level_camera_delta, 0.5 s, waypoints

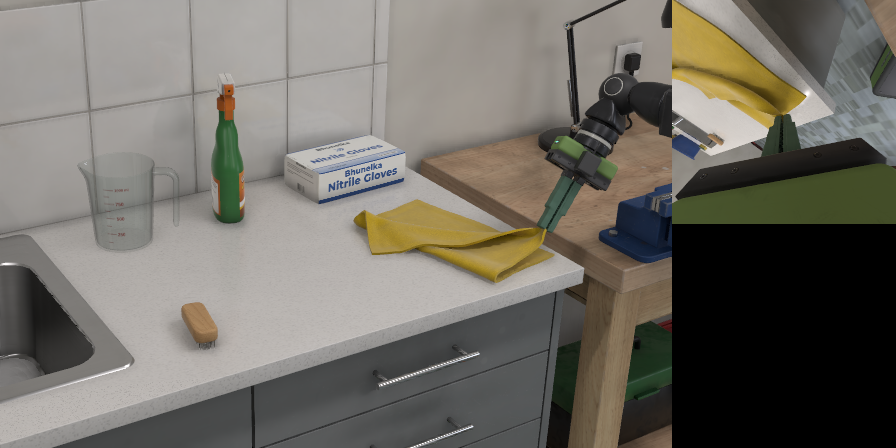R 379 800 1753, -48 79 -37, 87 48 -8, 2. Camera 1777, 1 42 91, 100 -2 0

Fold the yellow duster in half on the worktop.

R503508502504500495501
